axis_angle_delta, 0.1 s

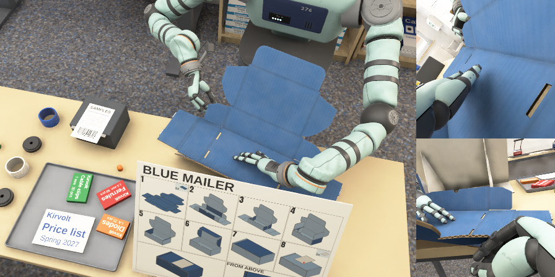R 451 -142 800, 13 82 -57, 99 -15 0, 2, tips 13 32 104, 18 46 105, 4 47 105. L 610 55 760, 2 -14 -99, 32 94 -12, 25, tips 47 -88 62, 22 -121 80, 4 -129 85. Base. Camera 1126 69 1717, -52 -17 -84, -34 94 2

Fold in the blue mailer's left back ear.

right position: 1.2 -0.2 0.6; rotation: 0.02 0.81 0.58 0.1; gripper: 0.2; thumb: 0.0 -0.1 0.0; index: 0.0 0.0 0.0; middle: 0.0 0.0 0.0
left position: 0.0 0.1 -1.0; rotation: 0.99 -0.16 -0.06 3.3; gripper: 0.9; thumb: 0.0 0.0 0.0; index: 0.0 0.1 0.1; middle: 0.2 2.3 1.8
base: 0.0 0.0 0.0
